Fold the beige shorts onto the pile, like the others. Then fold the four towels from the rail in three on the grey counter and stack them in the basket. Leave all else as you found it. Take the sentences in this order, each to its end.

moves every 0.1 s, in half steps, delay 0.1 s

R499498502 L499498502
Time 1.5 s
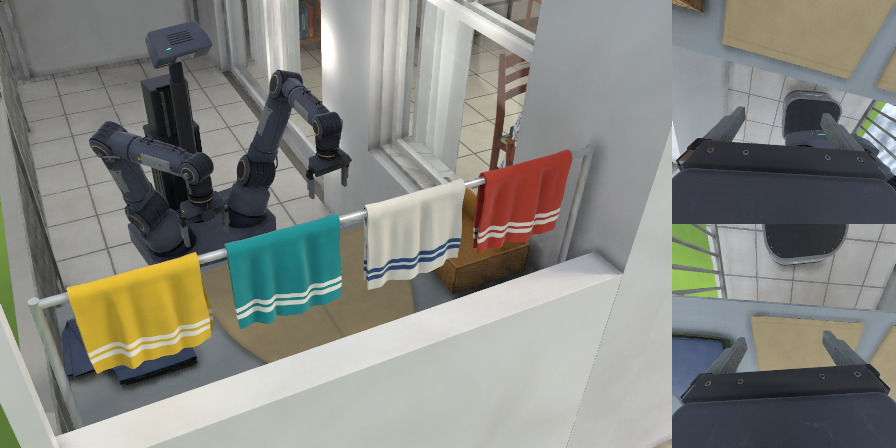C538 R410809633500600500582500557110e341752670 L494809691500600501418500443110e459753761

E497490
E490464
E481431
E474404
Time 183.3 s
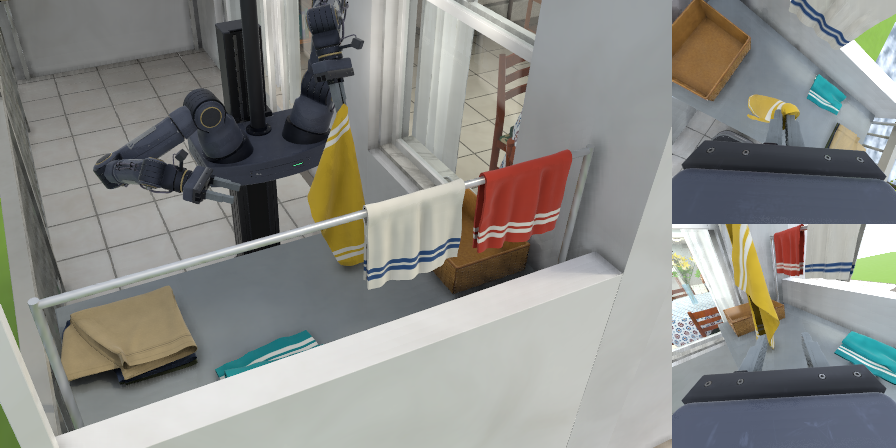C538 R434769631597518485484500401050e329791692 L505715646522587455441475423005e495680750

hold
hold
hold
hold
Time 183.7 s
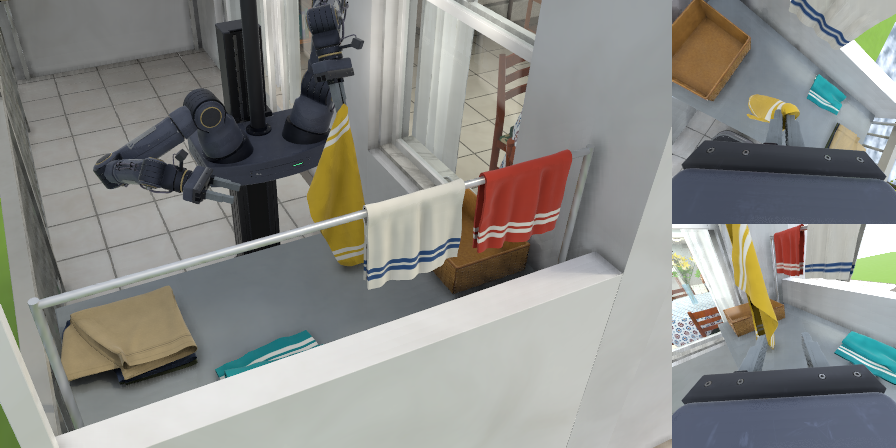C538 R434769631597518485484500401050e329791692 L505715646522587455441475423005e495680750

hold
hold
hold
hold
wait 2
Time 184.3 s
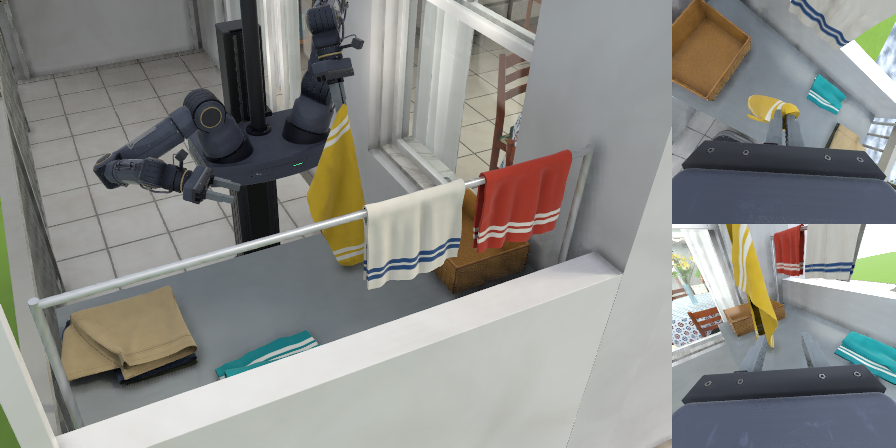C538 R434769631597518485484500401050e329791692 L505715646522587455441475423005e495680750

hold
hold
hold
hold
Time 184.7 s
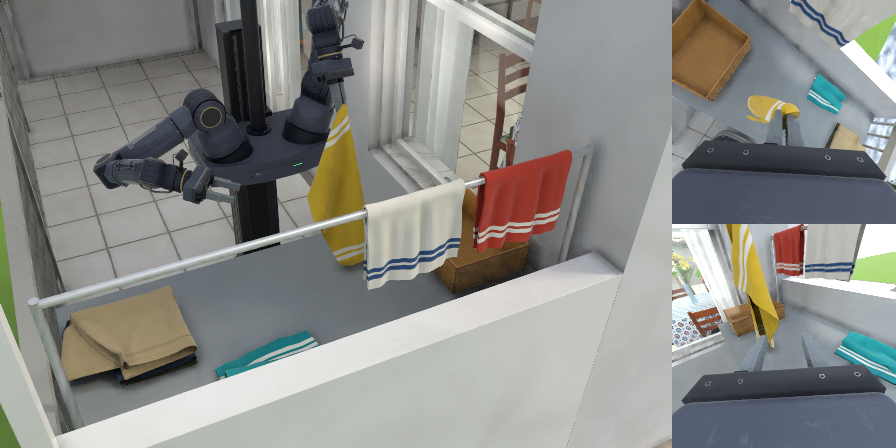C538 R434769631597518485484500401050e329791692 L505715646522587455441475423005e495680750

hold
hold
hold
hold
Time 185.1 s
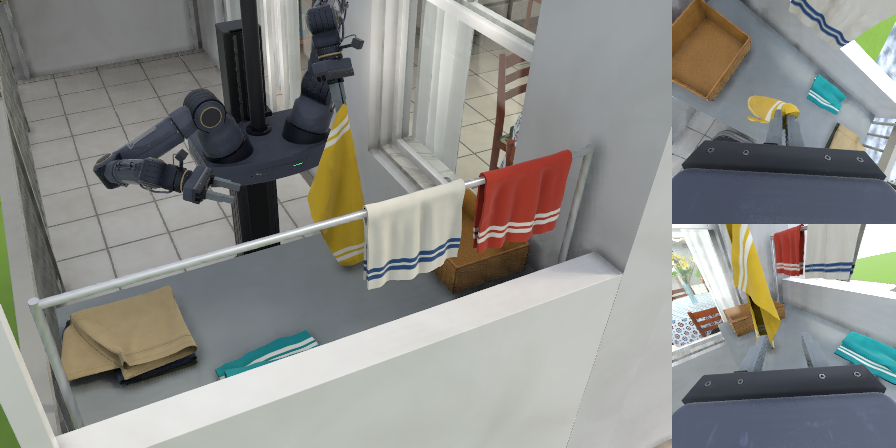C538 R434769631597518485484500401050e329791692 L505715646522587455441475423005e495680750

hold
hold
hold
hold
hold
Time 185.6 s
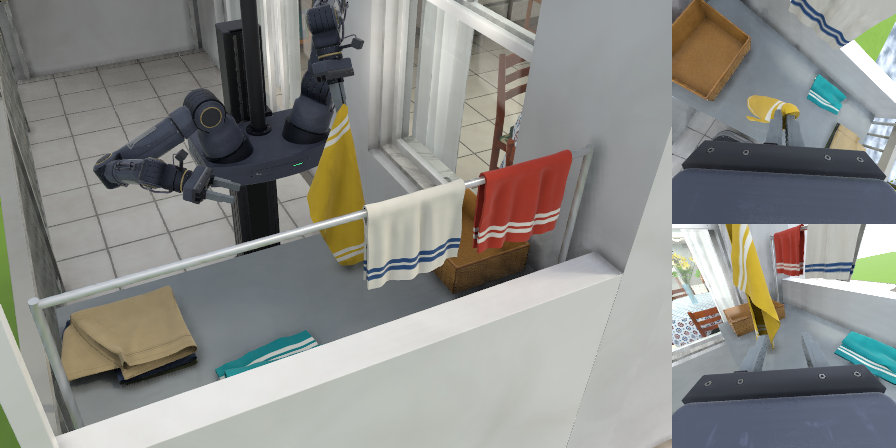C538 R434769631597518485484500401050e329791692 L505715646522587455441475423005e495680750

hold
hold
hold
hold
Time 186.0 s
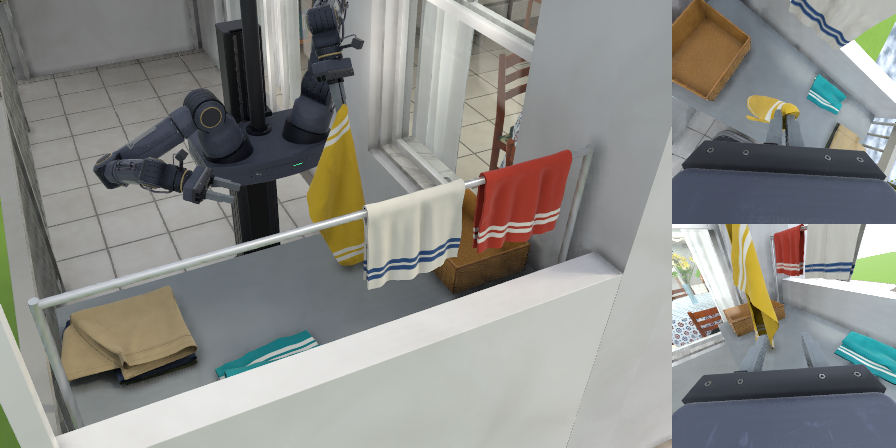C538 R434769631597518485484500401050e329791692 L505715646522587455441475423005e495680750

hold
hold
hold
hold
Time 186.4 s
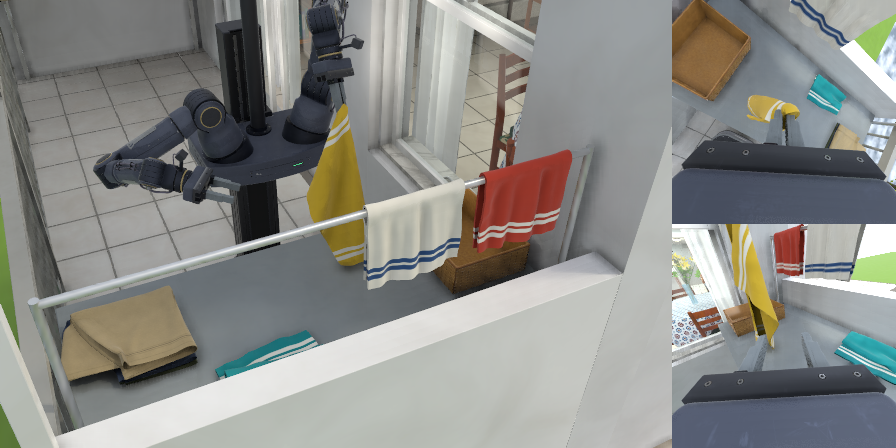C538 R434769631597518485484500401050e329791692 L505715646522587455441475423005e495680750

hold
hold
hold
hold
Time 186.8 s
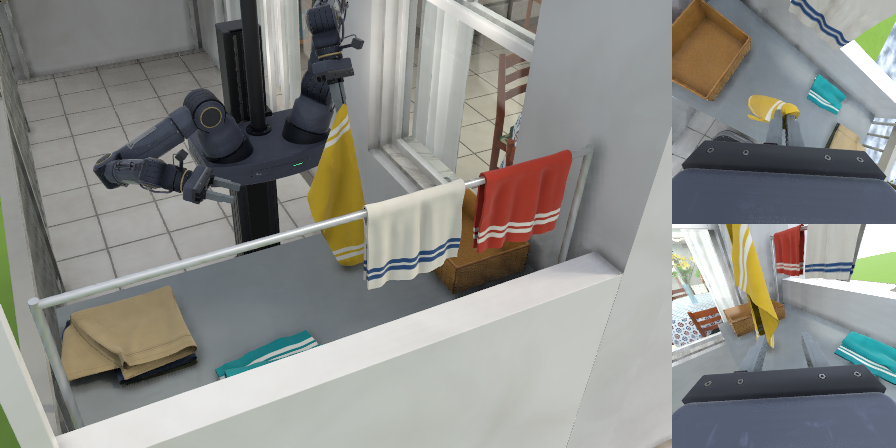C538 R434769631597518485484500401050e329791692 L505715646522587455441475423005e495680750

hold
R503498505 L503496503500496502500
R504496507500502500500 L503492503499494504500
R504496507500504500500 L501492502499492504500
R504496509 L501492502499492504500
R504496507500502500500 L500492500499492504500
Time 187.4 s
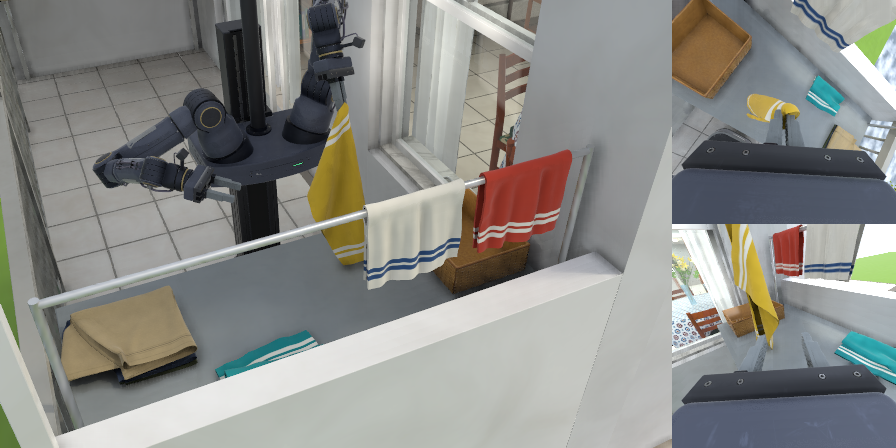C538 R435769631597518483483500401050e328790693 L506714646522587455445473421005e495680749

R504494507500504502500 L502492500499490504500
R504494509 L501490502499490506500
R506494510500504500500 L501490502499490506500
R506496510500504500500 L502490500499488506500
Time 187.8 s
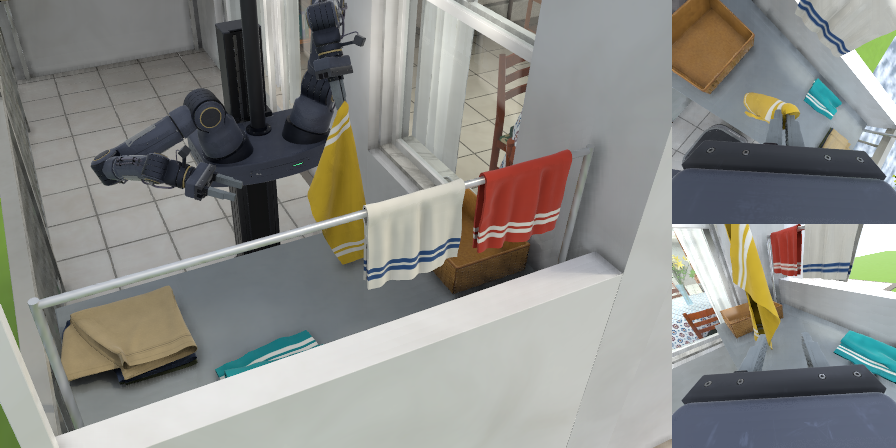C538 R436768633596518481481500402050e327788694 L506713645522587456452470418005e494680748

R506496510500504500500 L502490500499488506500
R506494510500504500500 L502490500499490506500
R508494510500504500500 L502492500499488506500
R510494511500504502500 L502492500497488505500
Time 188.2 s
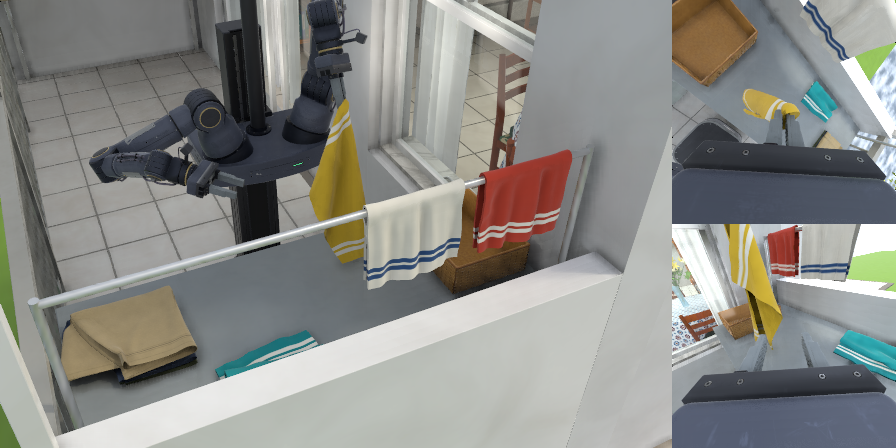C538 R437768634596518478477501403050e326786695 L506711645522588457460468414005e493681745

R510494511498504501500 L502490500497488505500
R509494513498504500500 L501490502499488506500
R509494513500506500500 L502492500499488506500
R510494511500506500500e493486502 L500492500496488507500
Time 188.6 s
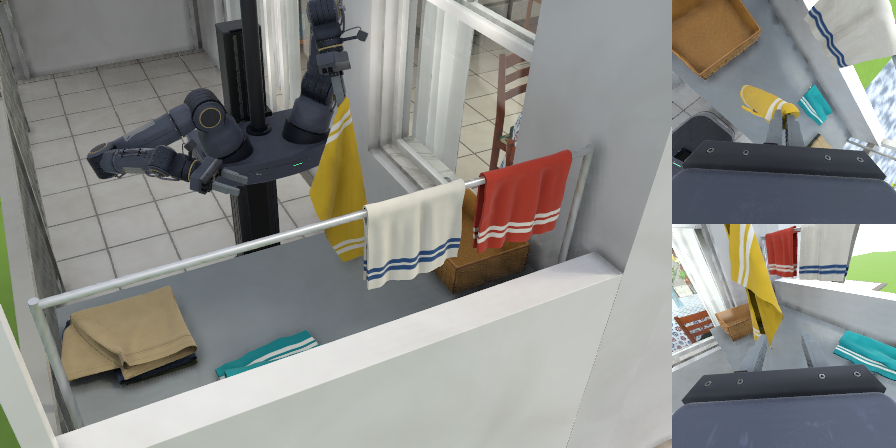C538 R439767636595519475475500403050e325783695 L506710644522588458468466412005e492681744

R510494511500506500500e496484499 L502492500496486507500
R512496511500504502500 L502492500496486507500
R512494511500506502500 L500492500499488506500
R511492513500506500500 L500492500499488506500
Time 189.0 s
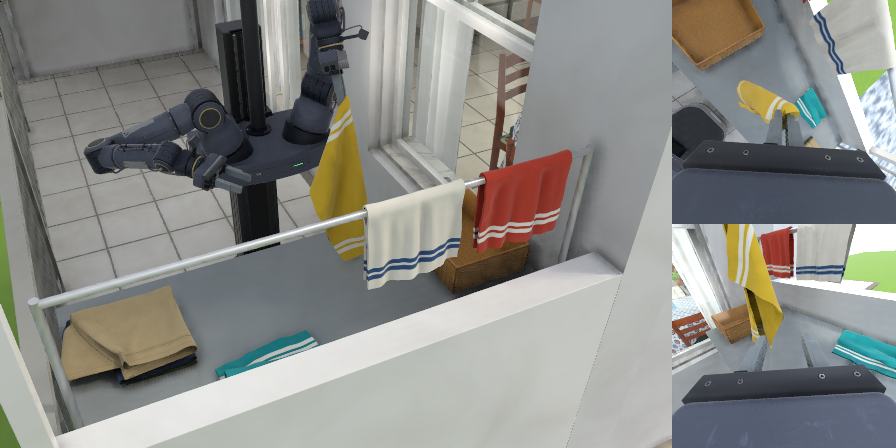C538 R441766638594519471470500405050e323776695 L506708643521588458480462410005e492683742

R511494513502506500500e489446501 L502494500496486507500
R514494512500506502500e492430498 L502494500496486507500
R514494512500506502500e494424500 L502496500496486507500
R513494514500506500500e500416502 L502498499496486507500
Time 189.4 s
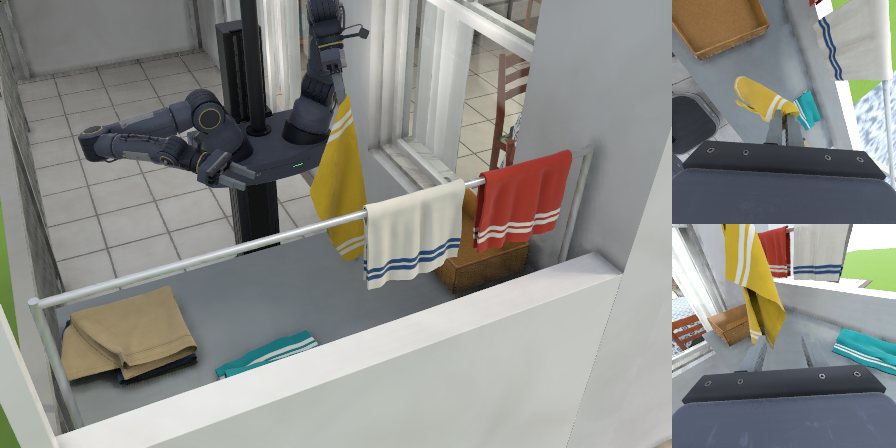C538 R443765640592520466466500406050e321762695 L506707643521588458490459409005e491683741

R513494514500506500500e501408502 L500498500496486507500
R515494514500506502500e514388502 L500500500497486505500
R515494514500506502500e524374502 L502496499497486505500
R516496517502504500500 L502498499496486507500
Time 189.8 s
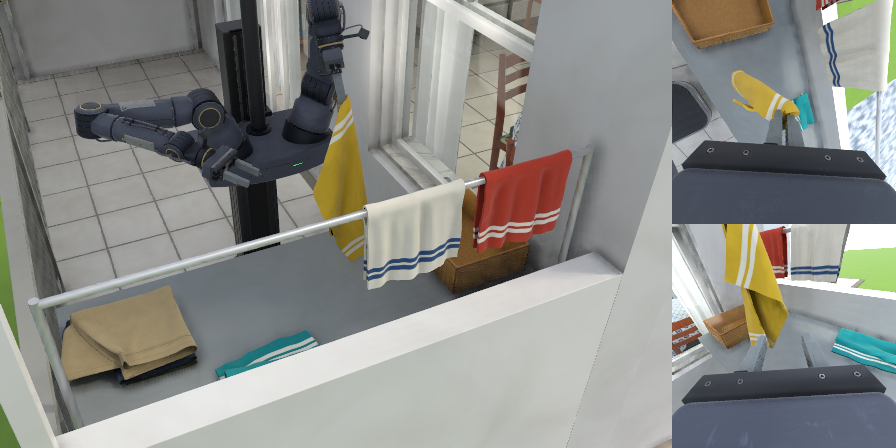C538 R446764642590521462461500408050e323738696 L506707642522588458502457410005e490684739

R517494515502506500500 L502498499496486507500
R517494515500506502500 L500498500496486507500
R515494512500506502500 L500498500496486507500
R515494514500506500500e548434500 L499500498496486507500
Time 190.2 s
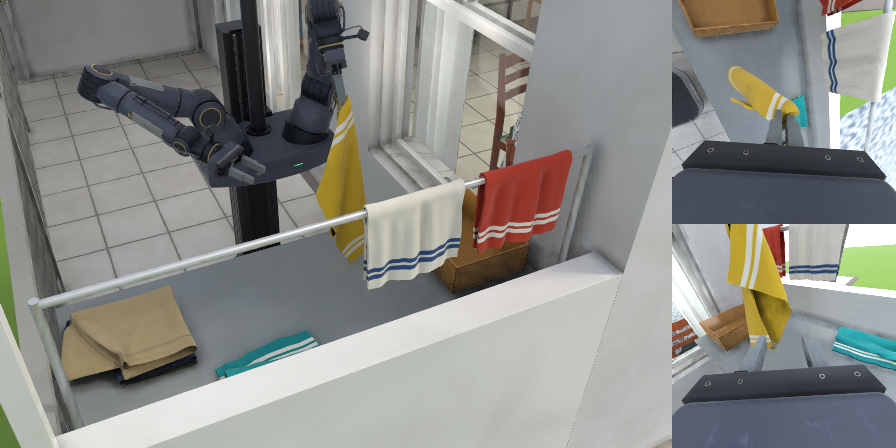C538 R449763644588522459458500409050e332718697 L506707641521588458512455411005e490684738

R517494515500508502500e546442499 L499500498496486507500
R519496515500508502500e546448499 L500500498496486507500
R519494515501506502500 L502500500497484505500
R519494515501506502500 L502500500497486505500
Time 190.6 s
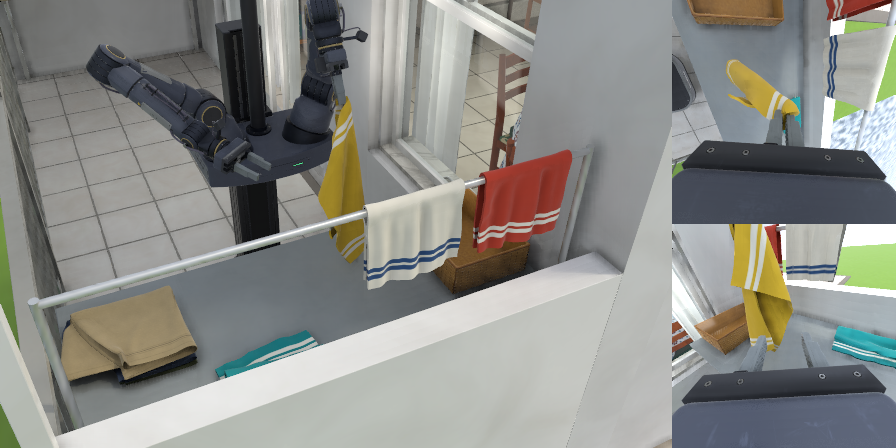C538 R453763647585523454452500412050e344703698 L506707639521588458525454415004e489685737

R519494515500508502500e539466500 L500498500496486507500
R519494515500508500500e534476496 L500498498496486507500
R519494513502506500500e533476498 L500500498496488507500
R521494514501506502500e537474499 L500500500499488506500
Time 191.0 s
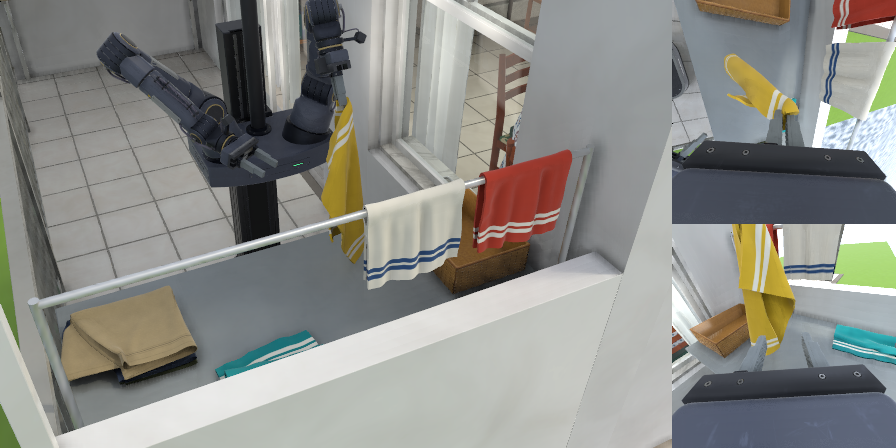C538 R457762649583525449448500415050e353696698 L505707639521588458536453419004e489685736

R521494516500508502500e539476500 L502500500499486506500
R521494514500508502500e537478499 L500500500497486505500
R521494514501508502500e535482499 L500500502497488505500
R521494514502508500500e532484496 L500498502497488505500
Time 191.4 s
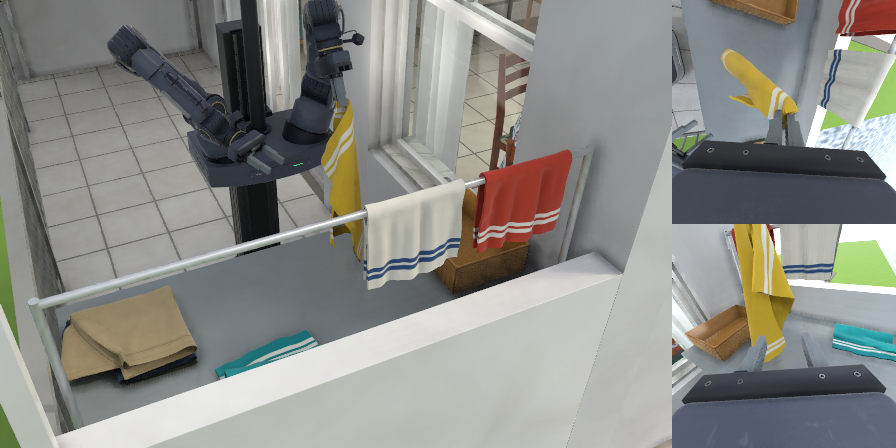C538 R461761652579526445443500418050e361691698 L505708638522588459545453424004e488686735

R521494514500508500500e531486493 L501500502497488505500
R521492514500508502500e527492492 L501500502497490505500
R523492514501508502500e525494490 L500500502497490505500
R524492512501508502500e526496486 L499502504497490505500
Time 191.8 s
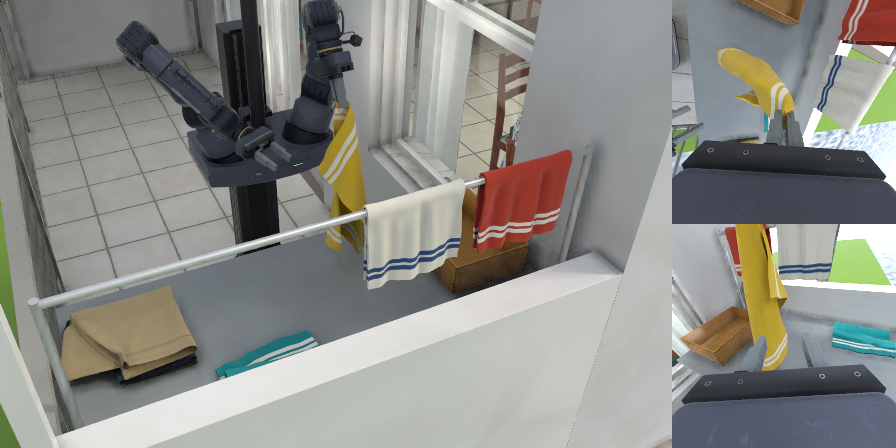C538 R465760654576527441439500421050e365689697 L506708638522588459552454428004e488686735

R524492510502508500500e527498482 L499506504497490505500
R527494509502508500500e528500480 L501508504499490506500
R529494509501510502500e536498482 L501512504499490506500
R529492509500510502500e536498482 L501514502497492503500
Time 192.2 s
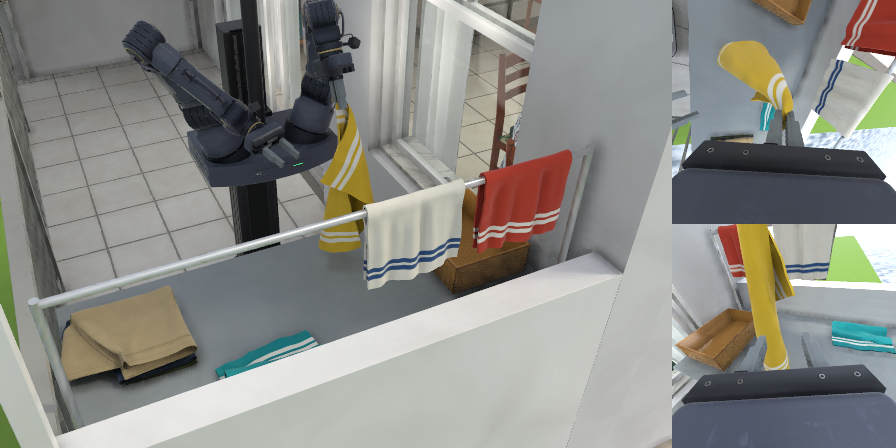C538 R471759656571529436433500426050e373688693 L505710638521589459560455434004e488686736

R529490509500510500500 L501514504497492503500
R527492507502508500500 L501514504497492503500
R527492507501508502500 L500514502499492504500
R525492506502508500500 L500512502499494504500
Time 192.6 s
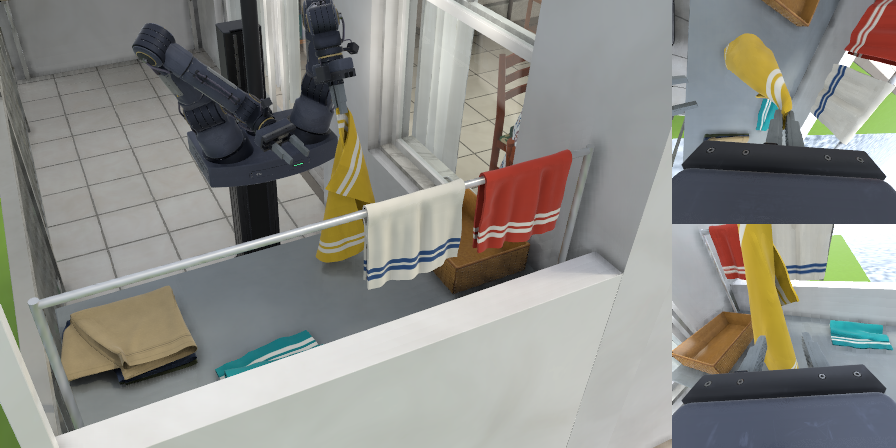C538 R477757657567530432429500430050e378689690 L506713638521588458564455438004e488685737

R523494508500508500500 L501512504499494504500
R513496505
R505498503500502500500 L499500504
hold
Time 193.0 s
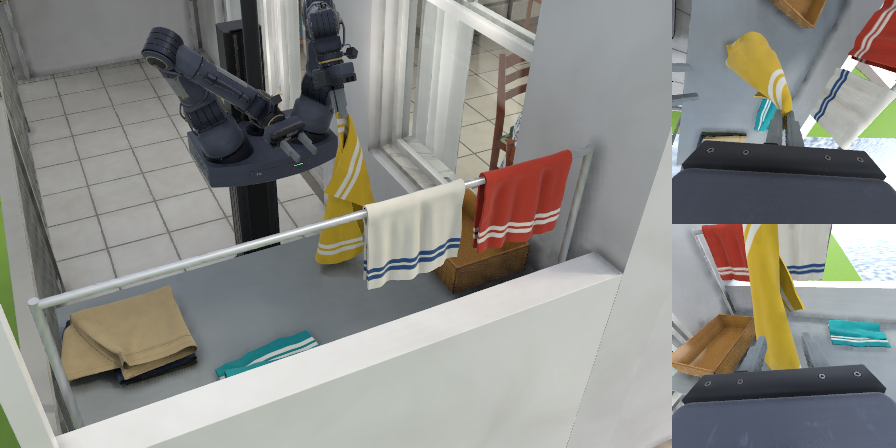C538 R481756658563531429425500434050e385689687 L506716638521589459567456441004e488685738

hold
hold
hold
hold
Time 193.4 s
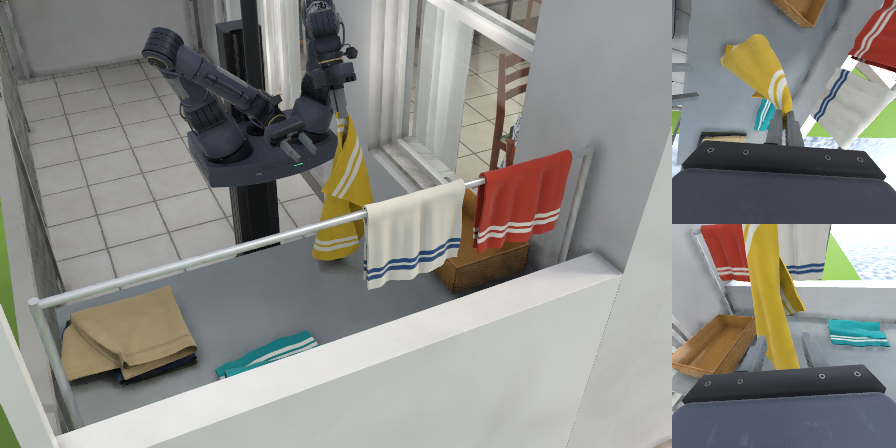C538 R481756658563531428425500434050e385689686 L506716638521589459567456440004e488684738

hold
hold
hold
hold
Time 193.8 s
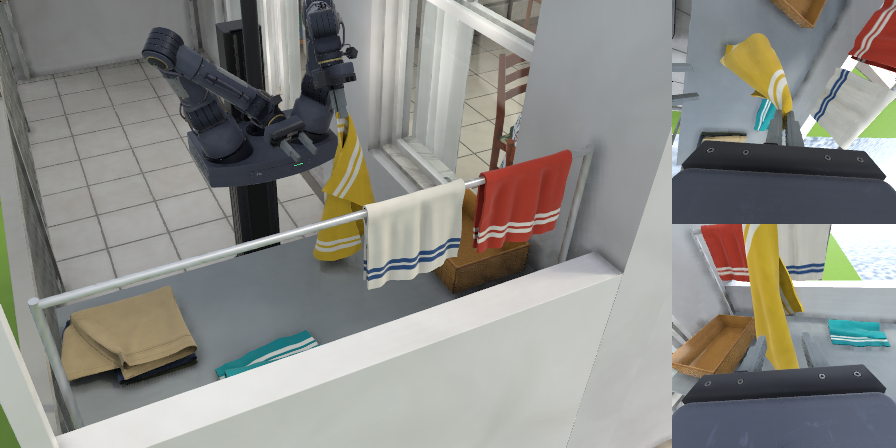C538 R481756658563531429425500434050e385689687 L506716638521589459567456440004e488684738

hold
hold
hold
hold
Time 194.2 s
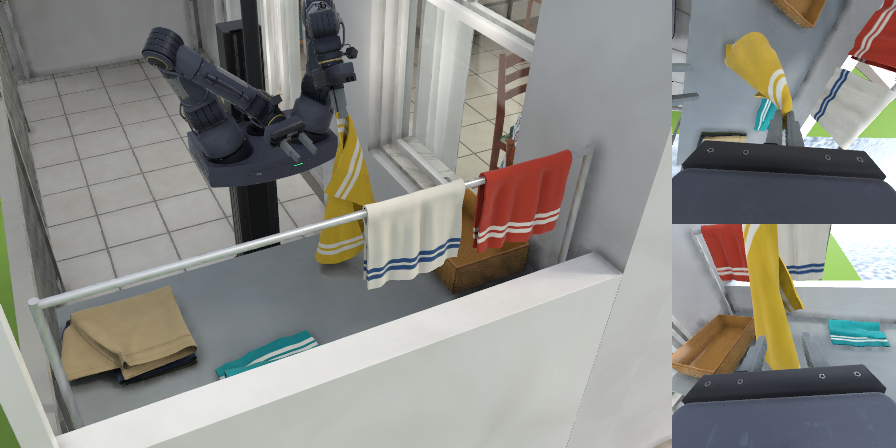C538 R481756658563531429425500434050e385689687 L506716638521589459567456440004e488684738

hold
hold
hold
hold
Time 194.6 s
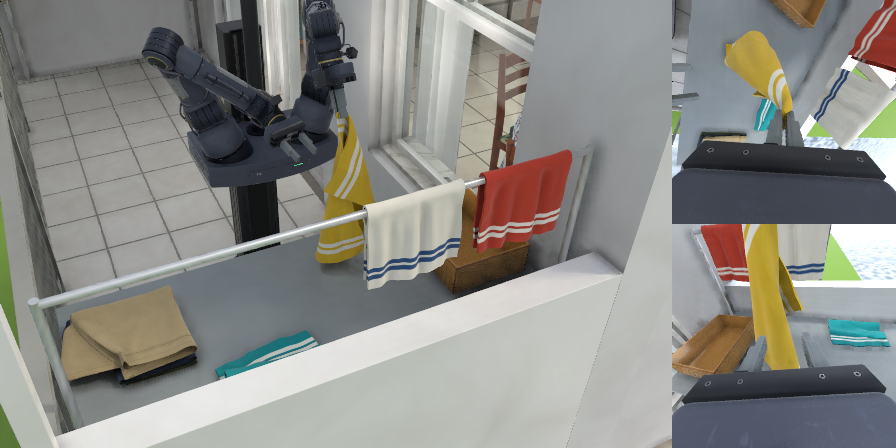C538 R481756658563531429425500434050e385689687 L506716638521589459567456440004e488684738

hold
hold
hold
hold
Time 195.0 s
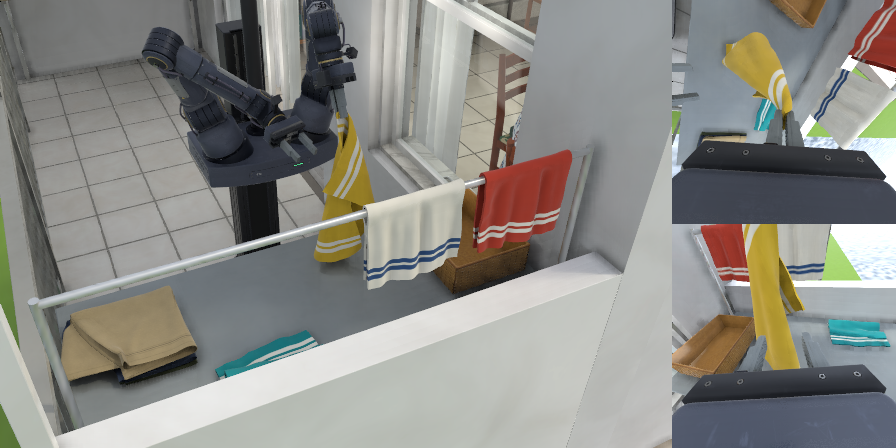C538 R481756658563531429425500434050e385689687 L506716638521589459567456440004e488684738

hold
hold
hold
hold
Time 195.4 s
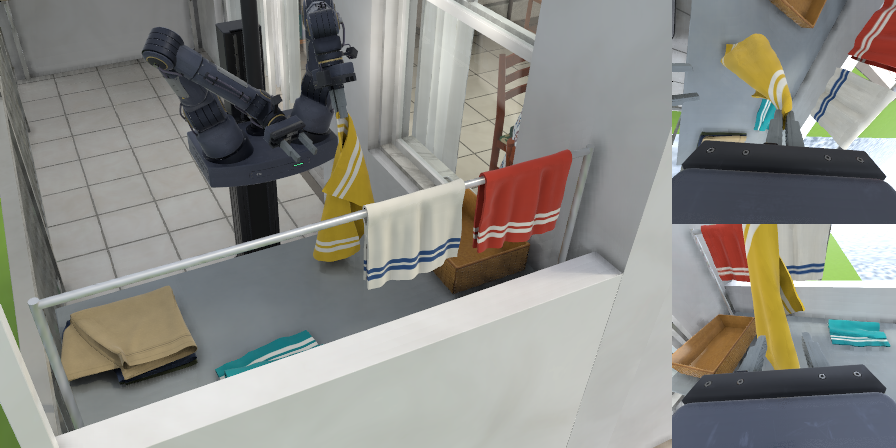C538 R481756658563531429425500434050e385689687 L506716638521589459567456440004e488684738

hold
hold
hold
hold
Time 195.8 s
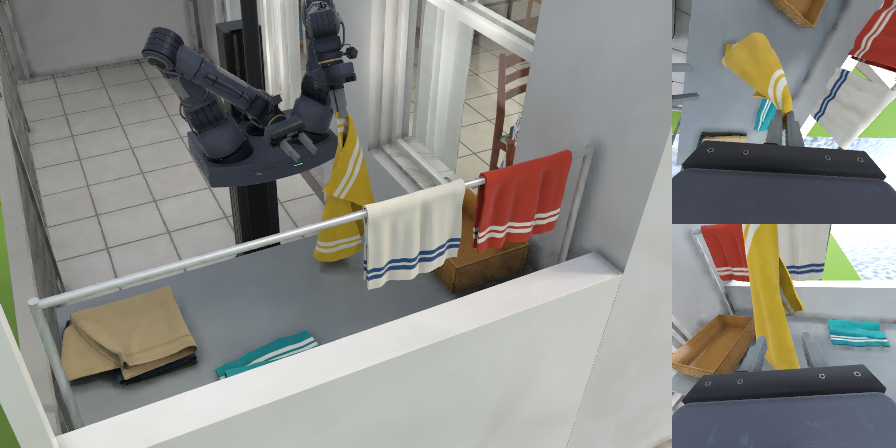C538 R481756658563531429425500434050e385689687 L506716638521589459567456440004e488684738

hold
hold
hold
hold
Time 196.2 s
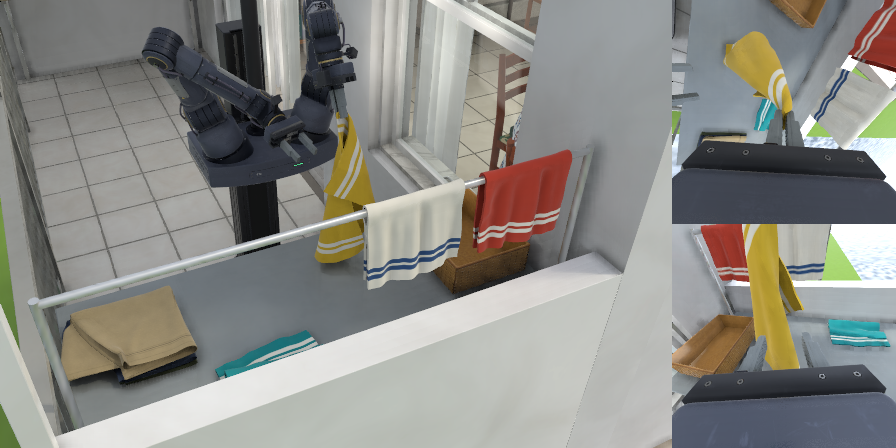C538 R481756658563531429425500434050e385689687 L506716638521589459567456440004e488684738

hold
R500498502
R491496496500494500500
R481496487501488502503
R475496483501486502500
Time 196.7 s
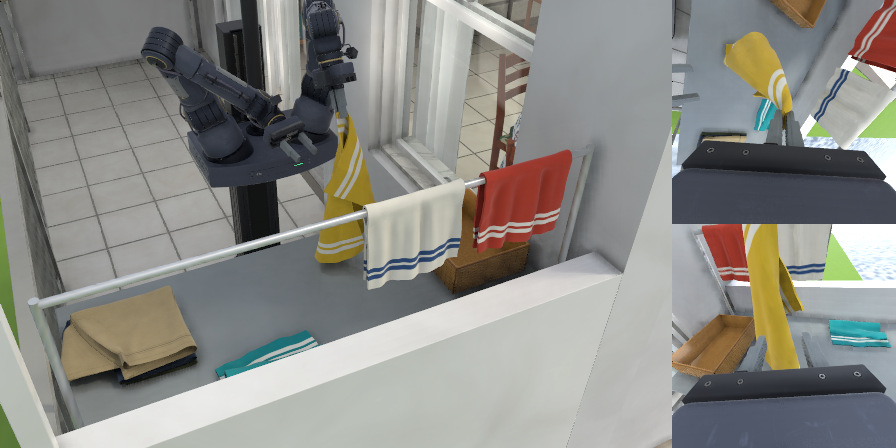C538 R480756657565531430427500432050e380688690 L506716638521589459567456440004e488684738

R475496483501484502500
R476498479501482502500
R477498478501482502497
R479498478501482502500
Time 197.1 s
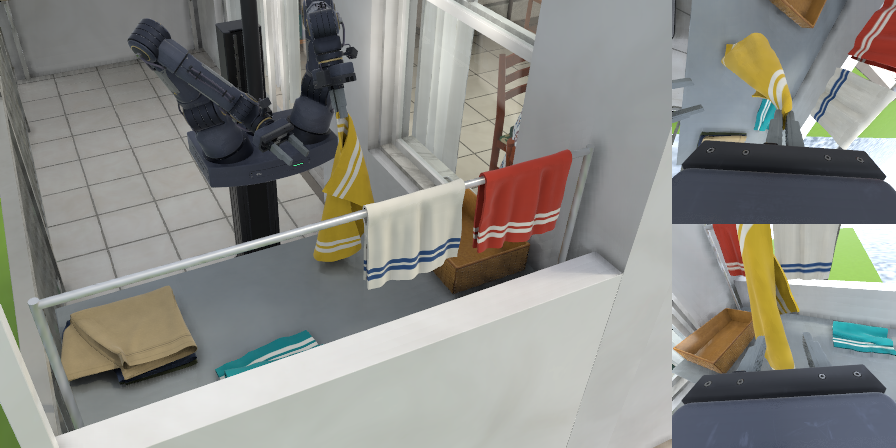C538 R475755652572533439436500423053e371687697 L505716638521589459567456440004e488685738

R481498477501480502500
R484500475501480502500
R486500476501480502500
R492498475501480502500
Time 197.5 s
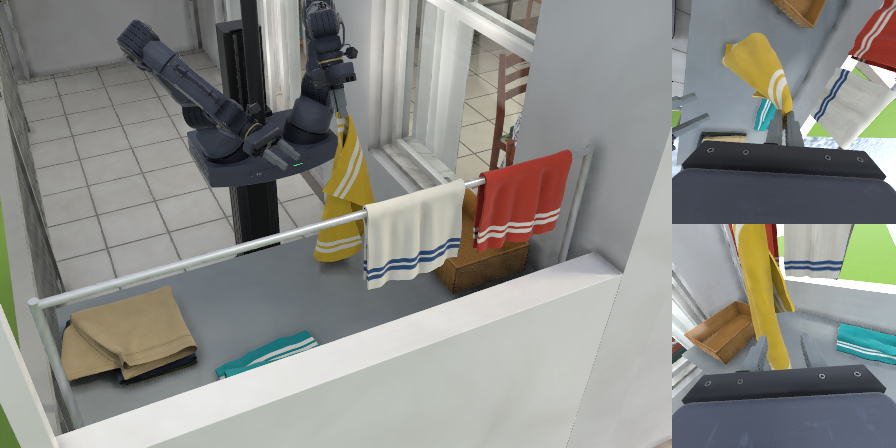C538 R471756646580535451448500415047e362692696 L505716638521589459567456440004e488685738

R496498474501480502500
R504498478501478502500
R509498480501478502497
R516498477501478504507
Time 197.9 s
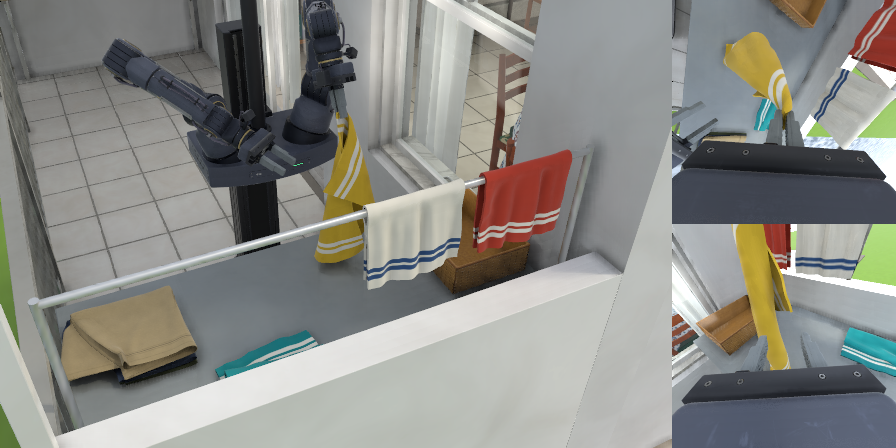C538 R470756641585537463460500408047e354700689 L505716638521589459567456440004e488684738

R522500477501478504500
R527502476501476504500
R532502473501476504500
R536504472501476504500
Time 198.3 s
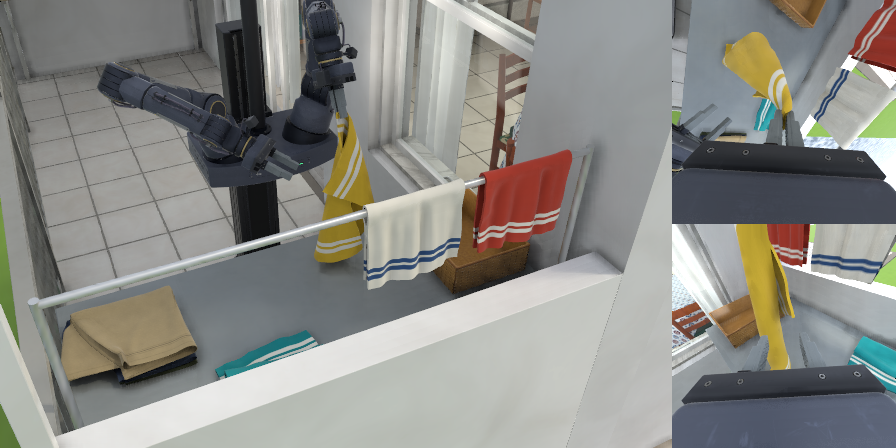C538 R475756635589541481479500402044e354715674 L505716638521589459567456440004e488684738

R538504475499478504497e529556441
R537504476499480504507e534550449
R535504478500484502500
R534504482500490502500
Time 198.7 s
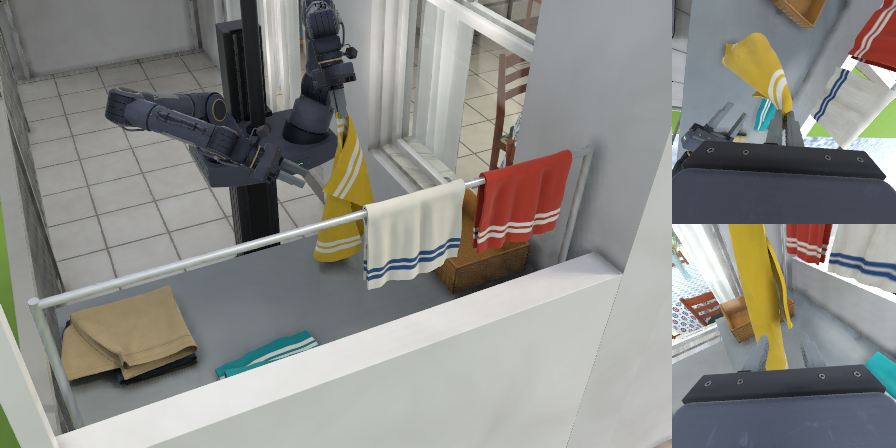C538 R482757629590543494493500400044e359724666 L505716638521589459567456440004e488684738

R533504486500494502500
R531504491
R530508495
R530510497
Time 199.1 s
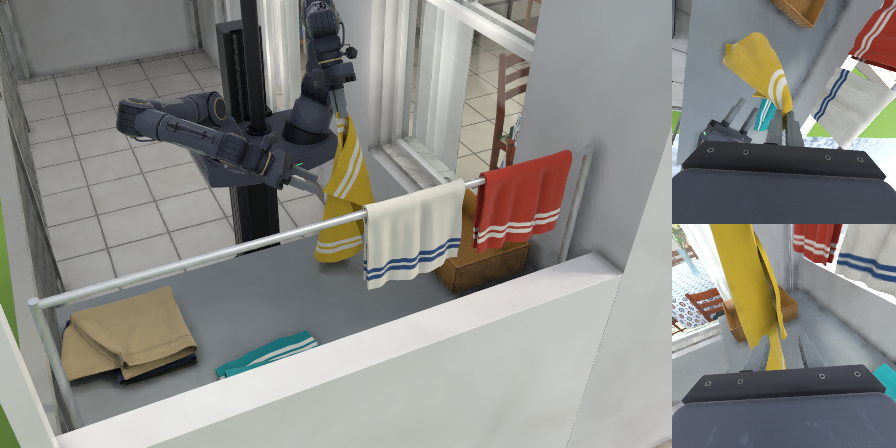C538 R490759625590544499499500400041e368728659 L505716638521589459567456440004e487684738

R531512500500500500503
R530514504
R530514506
R527512507
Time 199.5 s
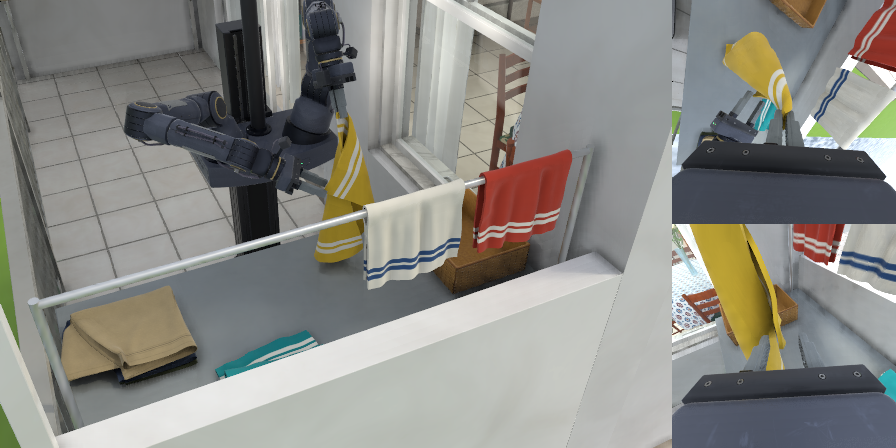C538 R497762625590544500500500400041e373729657 L505716638521589459567456440004e487684738

R525510506500500500503
R515506506500500500496
hold
hold
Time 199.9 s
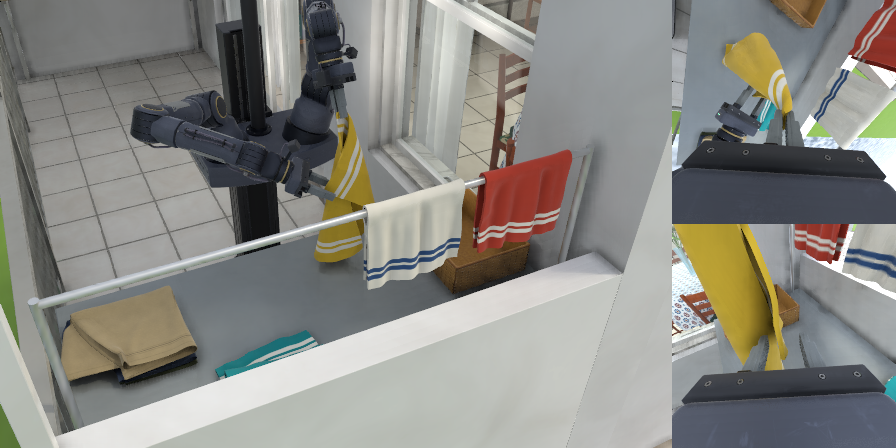C538 R501764626590544500500500400040e376729656 L505716638521589459567456440004e488684738

hold
R500498502
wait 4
R501498502500500500485
hold
hold
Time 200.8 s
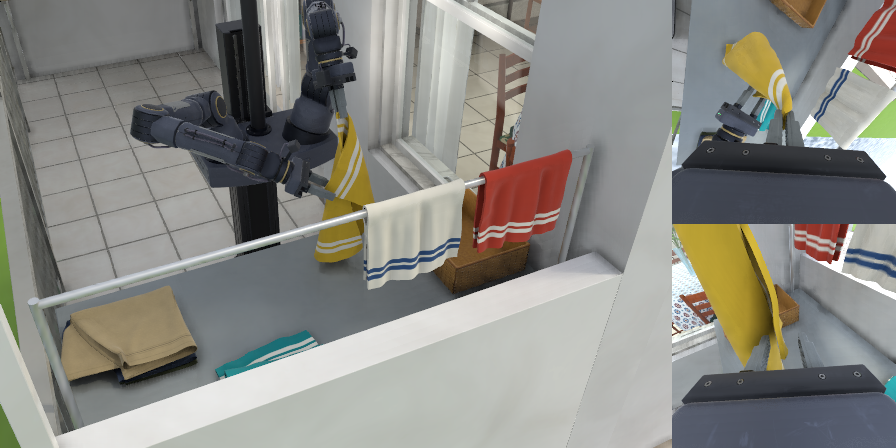C538 R501764625590544500499500400037e376729656 L505716638521589459567456440004e488684738

hold
hold
hold
R499498504498500500485
hold
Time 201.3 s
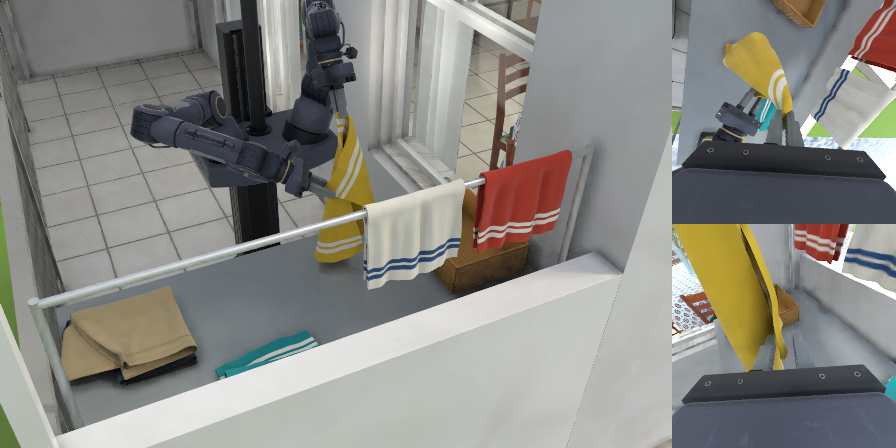C538 R501764625590544500499500400025e376729656 L505716638521589459567456440004e488684738

hold
hold
R501500502500500500495
R501500502500500500495
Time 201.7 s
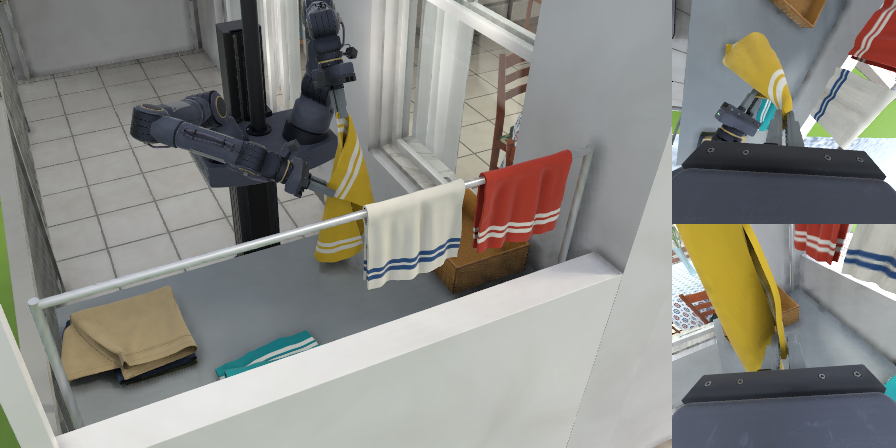C538 R501764626590544499499500400005e376730656 L505716638521589459567456440004e488684738

hold
hold
hold
hold
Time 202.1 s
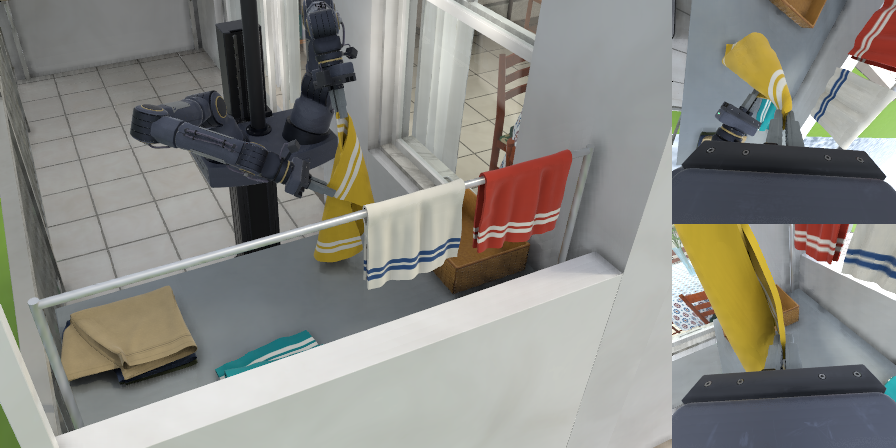C538 R501764625590544499499500400004e376730656 L505716638521589459567456440004e488684738

hold
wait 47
R498494501498494493500 L503498503501508496500
R496492499495486486500 L503496503502518490500
R493492494496484484500e488576481 L504496501503522488500
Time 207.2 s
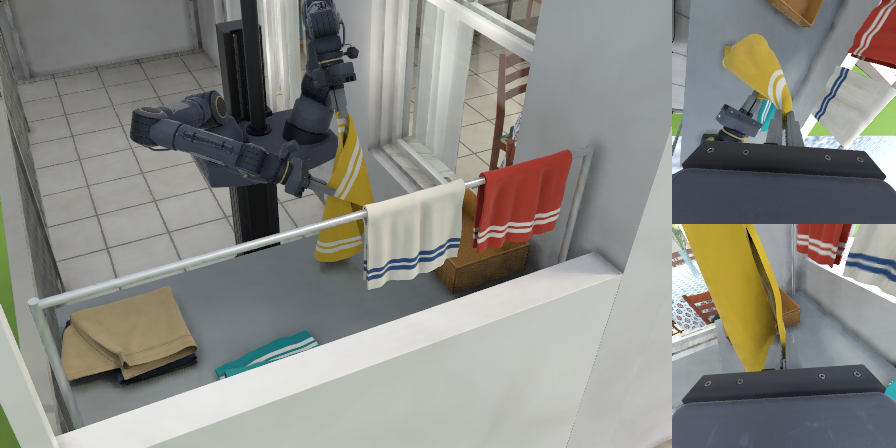C538 R500764625592539503504498400004e374735654 L506715638521588458562455436004e488684738

R495490497494484484500e492574483 L506496501503524488500
R495490497494484484500e495564488 L507496504505524489500
R494490499493486486500 L507496504505522489500
R496490499493486488500 L505496503503522488500
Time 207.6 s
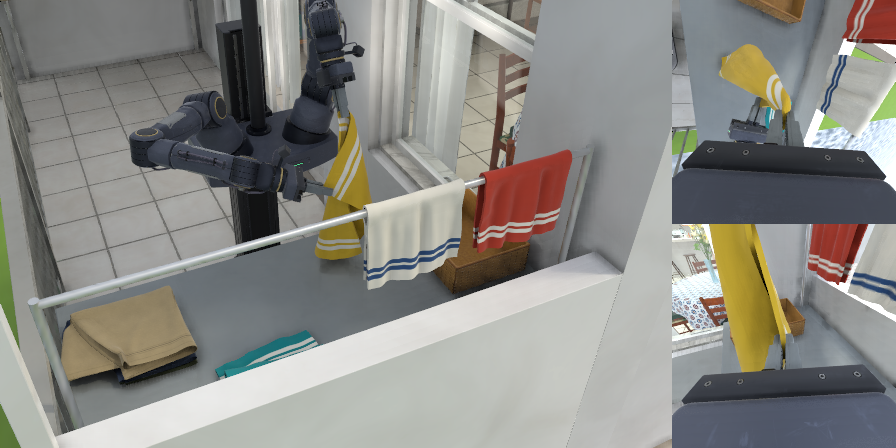C538 R499762624595529512515493401004e373748652 L507715637521588457546452425004e489684739

R494488499493486488500 L505496503503524488500
R494488499493488488500 L505496503503524488500
R494490499492490490500 L507494504505522487500
R494490499494490492500 L507494504505522487500
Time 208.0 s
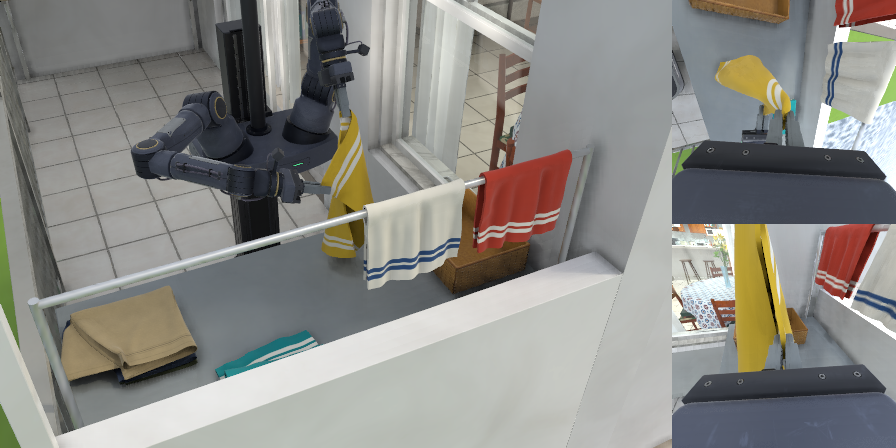C538 R498760623596522519522487403004e374754651 L508715637521587456530451418004e490684739

R494490500494490492500 L507496504503522488500
R496490501492492492500 L507496504503522488500
R496488499491494494500 L507494504503524486500
R494488499493494494500 L507496504505524487500
